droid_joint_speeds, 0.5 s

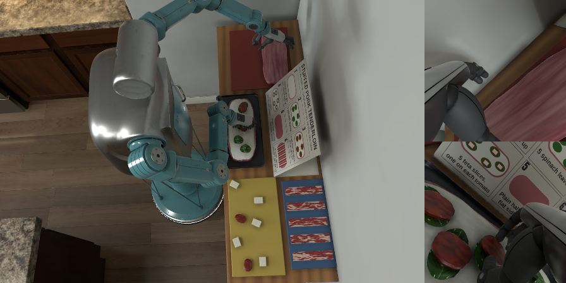R joints 39 4 -86 89 0 -91 93, 371 39 886, 0 0 -100, 99 -16 0, 16, tips 17 25 107, 17 68 108, 6 44 65. L joints 78 48 -116 59 93 -17 12, 578 408 931, 0 0 -100, -99 10 0, 96, tips 15 32 111, 21 -125 112, 4 -125 113. Torso joints 452. Base. Camera 288 -636 2367, -4 39 -92, 99 -11 -9

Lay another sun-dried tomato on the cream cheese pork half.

[0.00, 0.00, 0.00, 0.00, 0.00, 0.00, 0.00, 0.72, -0.001, -0.010, -0.002, -0.001, 0.015, 0.001, 0.000, 0.000, 0.009, 0.00, 0.00, 0.00, 0.00, 0.00, 0.00, 0.00, 0.00, 0.000, 0.000, 0.000, 0.000, 0.000, 0.000, 0.000, 0.000, 0.000, 0.000, 0.000, 0.000, 0.000]
